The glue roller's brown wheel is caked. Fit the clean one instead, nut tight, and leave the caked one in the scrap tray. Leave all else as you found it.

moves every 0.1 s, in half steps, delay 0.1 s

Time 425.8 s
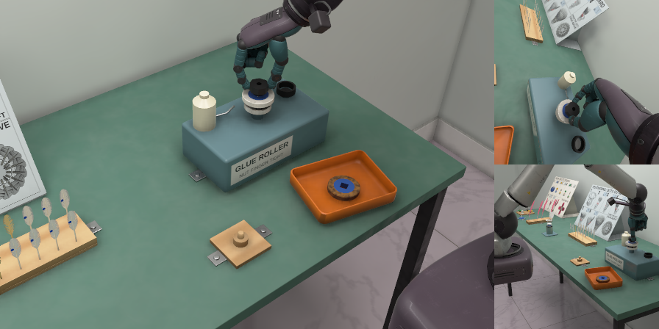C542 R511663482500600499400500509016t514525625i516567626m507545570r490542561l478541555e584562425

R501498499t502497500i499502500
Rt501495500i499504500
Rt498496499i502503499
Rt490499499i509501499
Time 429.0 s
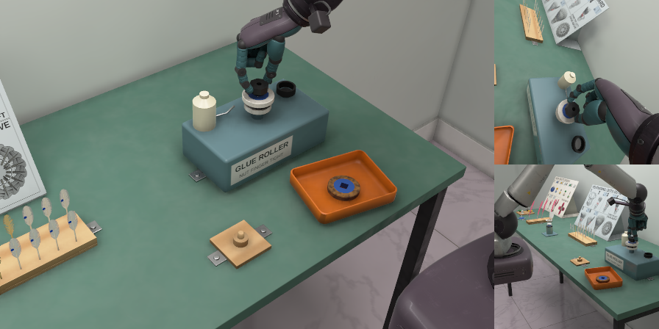C542 R511663482500600499400500510006t500532625i531562626m507545570r490542561l478541555e583562425

Rt513508498i491489495
Rt514509497i491489495
Rt514511497i491488495
Rt514512496i493487495
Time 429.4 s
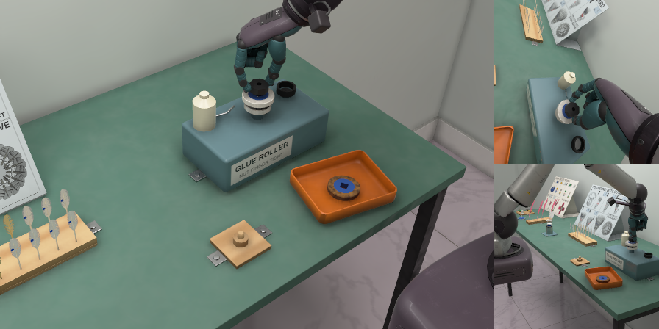C542 R511663482500600499400500509013t506527625i525566626m507545570r490542561l478541555e583562425

Rt512514496i494486496
Rt510515496
Rt504500500i497500500
Rt502497500i498503500
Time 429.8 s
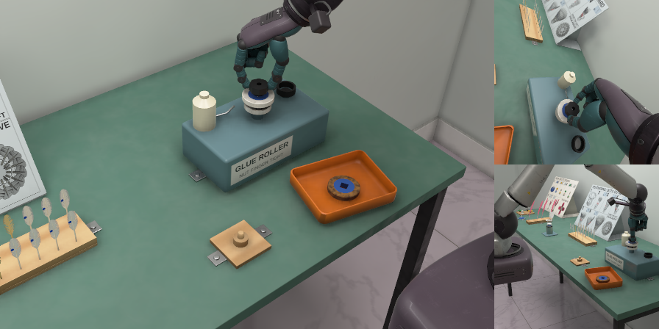C542 R511663482500600499400500510016t516525625i515568626m507545570r490542561l478541555e584562425

Rt501495499i499504499
Rt497497499i503503499
Rt489500500i511500500
Rt482505500i516495500
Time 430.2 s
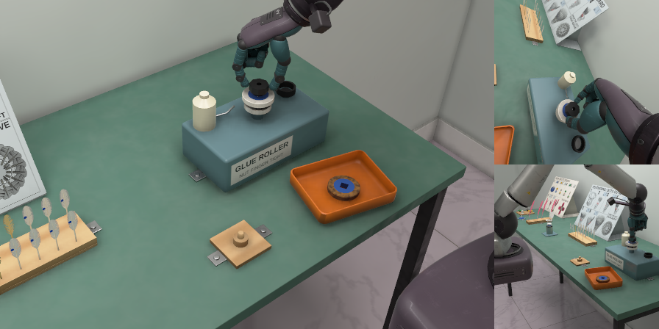C542 R511663482500600499400500509023t515521624i516571625m507545570r490542561l478541555e583562425

Rt483509500i516492500
Rt491510500i508491500
Rt501512500i499489499
Rt509514499i493486497
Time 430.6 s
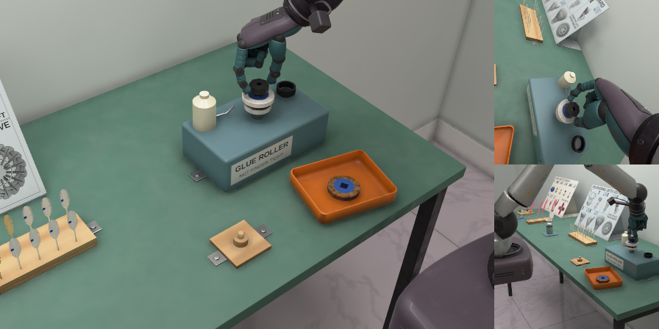C542 R511663482500600499400500510010t497529625i534563625m507545570r490542561l478541555e583562425

Rt511513499i492486496
Rt512508499i492489496
Rt513507499
Rt513507498i491489495
